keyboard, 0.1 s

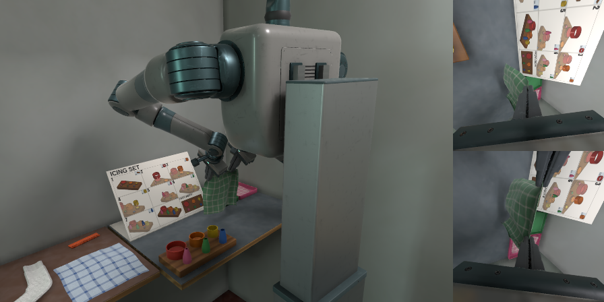R 17 443 1319, -31 78 54, -60 -61 52, 2. L -86 444 1216, -17 73 66, -65 -59 48, 2. Base. Camera 658, 0 26 97, 100 2 0

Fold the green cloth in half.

R> x2
